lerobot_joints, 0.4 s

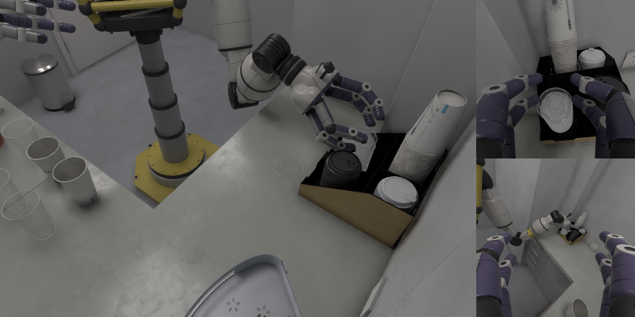R joints 56 44 -24 119 116 -67 45, 567 -116 425, 4 96 -27, 92 7 37, 202, tips 29 -117 235, 29 116 235, -29 116 235, -29 -116 235. L joints 28 4 8 117 -36 -84 99, 794 670 165, 63 68 -37, 67 -72 -19, 64, tips 29 47 234, 29 -43 233, -29 -53 235, -29 53 234. Torso joints 620. Camera 1418 259 813, -65 6 -76, 11 99 -2
{"right_j1.pos": 56.3, "right_j2.pos": 44.2, "right_j3.pos": -23.8, "right_j4.pos": 118.7, "right_j5.pos": 116.2, "right_j6.pos": -67.2, "right_j7.pos": 45.4, "right_grip.pos": 100, "right_thumb_x.pos": 29.5, "right_thumb_y.pos": -116.6, "right_thumb_z.pos": 234.7, "right_index_x.pos": 29.5, "right_index_y.pos": 116.4, "right_index_z.pos": 234.7, "right_middle_x.pos": -29.5, "right_middle_y.pos": 116.4, "right_middle_z.pos": 234.7, "right_ring_x.pos": -29.5, "right_ring_y.pos": -116.4, "right_ring_z.pos": 234.7, "left_j1.pos": 27.8, "left_j2.pos": 3.6, "left_j3.pos": 7.8, "left_j4.pos": 117.4, "left_j5.pos": -36.0, "left_j6.pos": -83.9, "left_j7.pos": 99.1, "left_grip.pos": 32, "left_thumb_x.pos": 29.5, "left_thumb_y.pos": 46.6, "left_thumb_z.pos": 233.6, "left_index_x.pos": 29.5, "left_index_y.pos": -43.4, "left_index_z.pos": 233.0, "left_middle_x.pos": -29.5, "left_middle_y.pos": -53.4, "left_middle_z.pos": 234.6, "left_ring_x.pos": -29.5, "left_ring_y.pos": 53.2, "left_ring_z.pos": 234.3, "t1.pos": 619.8}

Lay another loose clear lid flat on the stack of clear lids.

{"right_j1.pos": 56.4, "right_j2.pos": 44.2, "right_j3.pos": -23.8, "right_j4.pos": 118.7, "right_j5.pos": 116.3, "right_j6.pos": -67.2, "right_j7.pos": 45.5, "right_grip.pos": 100, "right_thumb_x.pos": 29.5, "right_thumb_y.pos": -116.6, "right_thumb_z.pos": 234.7, "right_index_x.pos": 29.5, "right_index_y.pos": 116.3, "right_index_z.pos": 234.7, "right_middle_x.pos": -29.5, "right_middle_y.pos": 116.3, "right_middle_z.pos": 234.7, "right_ring_x.pos": -29.5, "right_ring_y.pos": -116.3, "right_ring_z.pos": 234.7, "left_j1.pos": 26.3, "left_j2.pos": 3.5, "left_j3.pos": 8.0, "left_j4.pos": 116.9, "left_j5.pos": -35.9, "left_j6.pos": -82.0, "left_j7.pos": 100.7, "left_grip.pos": 32, "left_thumb_x.pos": 29.5, "left_thumb_y.pos": 46.4, "left_thumb_z.pos": 233.6, "left_index_x.pos": 29.5, "left_index_y.pos": -43.6, "left_index_z.pos": 233.4, "left_middle_x.pos": -29.5, "left_middle_y.pos": -42.9, "left_middle_z.pos": 233.0, "left_ring_x.pos": -29.5, "left_ring_y.pos": 43.9, "left_ring_z.pos": 233.1, "t1.pos": 619.3}
